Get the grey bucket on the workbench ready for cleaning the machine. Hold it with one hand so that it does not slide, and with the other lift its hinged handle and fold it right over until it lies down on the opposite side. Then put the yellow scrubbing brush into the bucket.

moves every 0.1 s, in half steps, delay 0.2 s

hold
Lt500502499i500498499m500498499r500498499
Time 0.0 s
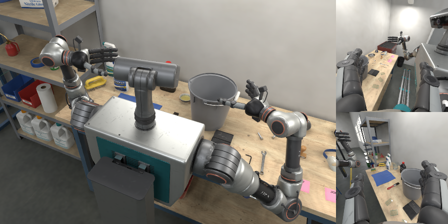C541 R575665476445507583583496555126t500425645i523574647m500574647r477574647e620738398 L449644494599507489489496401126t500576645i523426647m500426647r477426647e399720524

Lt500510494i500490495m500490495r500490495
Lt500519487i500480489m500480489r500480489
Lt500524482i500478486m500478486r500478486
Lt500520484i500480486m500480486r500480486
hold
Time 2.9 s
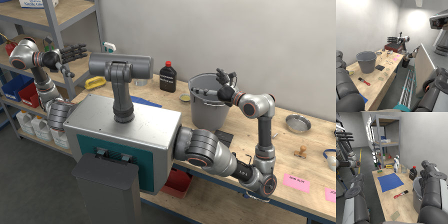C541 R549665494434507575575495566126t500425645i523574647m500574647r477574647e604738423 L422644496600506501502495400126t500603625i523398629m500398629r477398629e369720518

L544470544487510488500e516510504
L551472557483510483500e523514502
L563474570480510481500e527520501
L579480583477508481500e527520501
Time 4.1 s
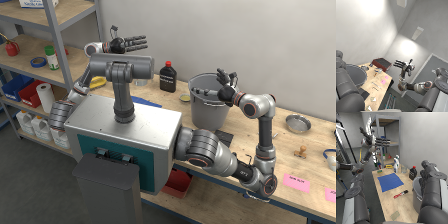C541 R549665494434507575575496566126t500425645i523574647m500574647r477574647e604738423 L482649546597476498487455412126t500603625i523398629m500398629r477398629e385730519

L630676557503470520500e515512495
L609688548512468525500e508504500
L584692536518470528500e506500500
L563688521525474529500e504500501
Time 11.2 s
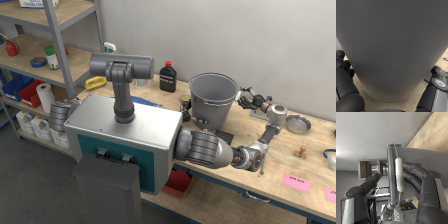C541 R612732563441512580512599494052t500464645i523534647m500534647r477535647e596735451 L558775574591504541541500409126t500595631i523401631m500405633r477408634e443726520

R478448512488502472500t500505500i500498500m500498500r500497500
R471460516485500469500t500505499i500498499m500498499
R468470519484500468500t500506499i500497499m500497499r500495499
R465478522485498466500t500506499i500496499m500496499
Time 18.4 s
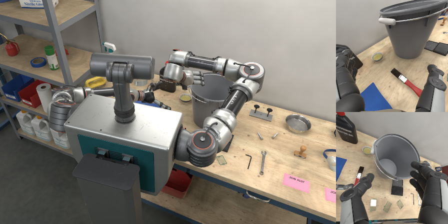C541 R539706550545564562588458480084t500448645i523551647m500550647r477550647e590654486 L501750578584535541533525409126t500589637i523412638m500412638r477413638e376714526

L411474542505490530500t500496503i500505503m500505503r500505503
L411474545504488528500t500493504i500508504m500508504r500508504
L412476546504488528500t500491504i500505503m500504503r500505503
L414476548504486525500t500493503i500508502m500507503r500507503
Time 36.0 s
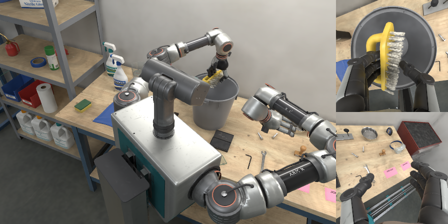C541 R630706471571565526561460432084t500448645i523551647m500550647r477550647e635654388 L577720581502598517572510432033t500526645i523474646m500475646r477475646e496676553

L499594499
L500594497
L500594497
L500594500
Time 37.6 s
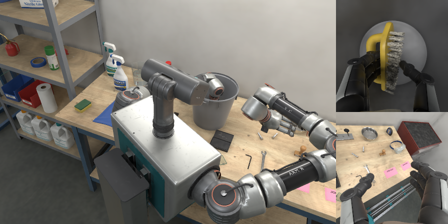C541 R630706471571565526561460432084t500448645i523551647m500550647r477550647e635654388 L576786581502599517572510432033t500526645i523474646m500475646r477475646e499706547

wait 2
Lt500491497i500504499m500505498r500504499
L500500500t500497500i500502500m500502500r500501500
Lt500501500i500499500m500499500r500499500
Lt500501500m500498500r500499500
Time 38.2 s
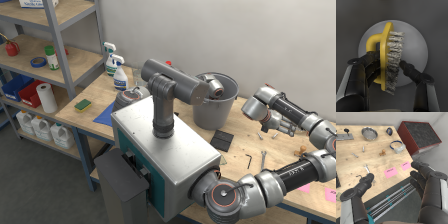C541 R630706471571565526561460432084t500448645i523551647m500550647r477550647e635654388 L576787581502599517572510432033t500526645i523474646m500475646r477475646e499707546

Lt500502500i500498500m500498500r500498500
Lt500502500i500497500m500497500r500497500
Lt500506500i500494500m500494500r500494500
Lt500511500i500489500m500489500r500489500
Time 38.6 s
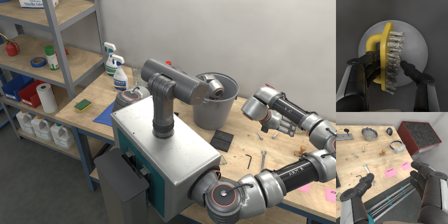C541 R630706471571565526561460432084t500448645i523551647m500550647r477550647e635654388 L576787581502599517572510432038t500528645i523473646m500473647r477473647e499707546

Lt500513500i500488500m500488500r500488500
hold
hold
hold
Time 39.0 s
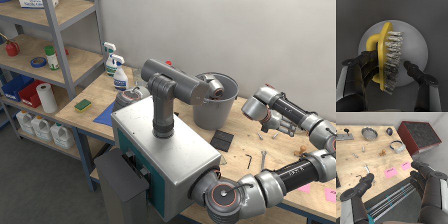C541 R630706471571565526561460432084t500448645i523551647m500550647r477550647e635654388 L576787581502599517572510432058t500538645i523462647m500462647r477463647e499707546

hold
Lr500499500
Lt500501500m500499500r500498500
L499496501
L497490503t500503500i500498500m500498500r500497500
L497482503m500498500r500498500
L499470501i500498500m500497500r500498500
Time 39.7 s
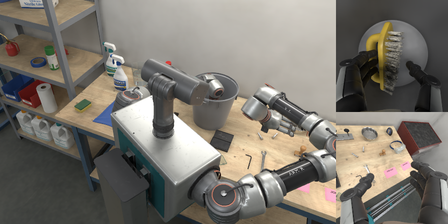C541 R630706471571565526561460432084t500448645i523551647m500550647r477550647e635654388 L576787581502598517572510432066t500542645i523459646m500459647r477459647e499707546

L499454501t500502500i500498500m500498500
L499442501
L499428501
L501414499
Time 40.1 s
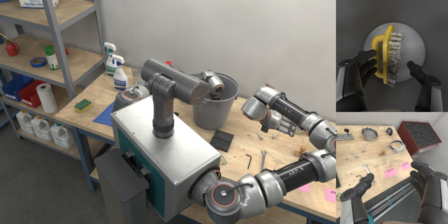C541 R630706471571565526561460432084t500448645i523551647m500550647r477550647e635654388 L576780581502598517572510432070t500545645i523457646m500457647r477457647e497704548

L501404499
L501400499
L503396500
L504394498t500501500m500499500r500499500
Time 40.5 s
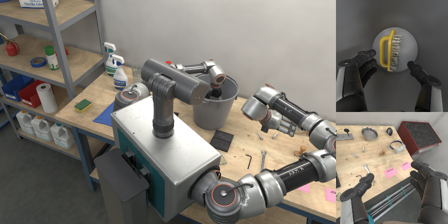C541 R630706471571565526561460432084t500448645i523551647m500550647r477550647e635654388 L576761581503598518572510432071t500545645i523456646m500456647r477457647e494695551

L501394496
L497396494501500499500t500503500i500497500m500497500r500497500
L490398488506500497500t500503500m500497500r500497500
L481402479508500494500
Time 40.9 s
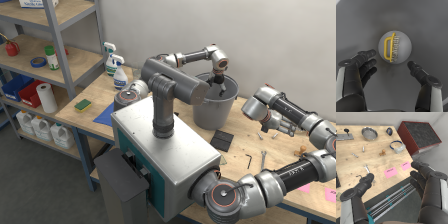C541 R630706471571565526561460432084t500448645i523551647m500550647r477550647e635654388 L576738581503598517572510432072t500546645i523456646m500456647r477456647e493685553

L472408468511500488500t500507500i500493500m500493500r500493500
L462416459515500484500t500503500i500497500m500498500r500497500
L451426448519500483500t500507500i500493500m500493500r500493500
L445436442521500481500t500502500i500499500m500499500r500499500
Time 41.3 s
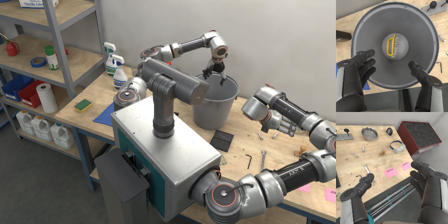C541 R630706471571565526561460432084t500448645i523551647m500550647r477550647e635654388 L572716576509597524573510433079t500549645i523453647m500452647r477453647e486676556

L446452443521500481500t500507500i500494500m500493500r500494500
L452466449518500484500t500501500i500499500m500499500r500499500
L466476463511500488500t500506500i500494500m500494500r500494500
L481486476507500493500t500510500i500491500m500491500r500491500
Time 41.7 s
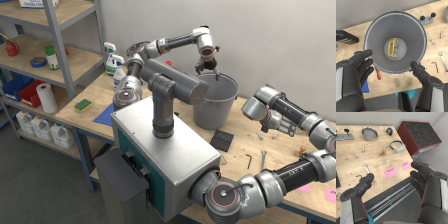C541 R630706471571565526561460432084t500448645i523551647m500550647r477550647e635654388 L561701565523589540575511434088t500554645i523448647m500448647r477448647e470672558

L491496489t500509500
hold
hold
hold
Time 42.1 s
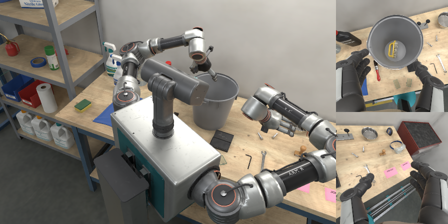C541 R630706471571565526561460432084t500448645i523551647m500550647r477550647e635654388 L556697559528584546575510435105t500562646i523439647m500439647r477439647e464671557

hold
hold
hold
hold
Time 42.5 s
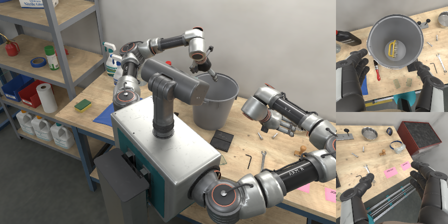C541 R630706471571565526561460432084t500448645i523551647m500550647r477550647e635654388 L556697559528584546575510435109t500564645i523437647m500437647r477437647e464671557

hold
hold
hold
hold
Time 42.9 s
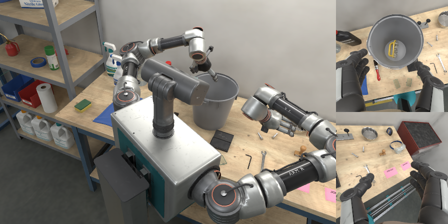C541 R630706471571565526561460432084t500448645i523551647m500550647r477550647e635654388 L556697559528584546575510435109t500564645i523437647m500437647r477437647e464671557

hold
hold
hold
hold
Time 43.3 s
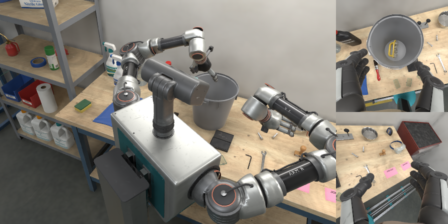C541 R630706471571565526561460432084t500448645i523551647m500550647r477550647e635654388 L556697559528584546575510435109t500564645i523437647m500437647r477437647e464671557

done
